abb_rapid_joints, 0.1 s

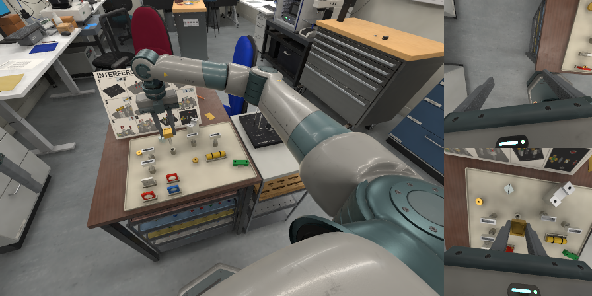R joints 82 24 -77 86 -98 99 -106, 671 -110 869, 0 0 -100, -24 -97 0, 36. L joints 84 55 -70 110 91 -105 54, 562 331 937, 0 0 -100, -1 -100 0, 128. Torso joints 613. Camera 125 -39 1337, 58 -34 -74, -50 -86 0
T_ROB_R: MoveAbsJ [82.3,24.0,-77.0,85.7,-98.1,98.9,-105.9], vmax, fine, tool0;
T_ROB_R: g_MoveTo 35.8;
T_ROB_L: MoveAbsJ [84.0,55.3,-70.5,109.8,91.5,-104.7,53.6], vmax, fine, tool0;
T_ROB_L: g_MoveTo 128.0;
Set_torso [613.4];

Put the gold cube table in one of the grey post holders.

T_ROB_R: MoveAbsJ [85.5,26.8,-75.8,87.4,-94.8,101.7,-106.6], vmax, fine, tool0;
T_ROB_R: g_MoveTo 25.5;
T_ROB_L: MoveAbsJ [84.1,55.3,-70.4,109.7,91.6,-104.9,53.7], vmax, fine, tool0;
Set_torso [611.9];
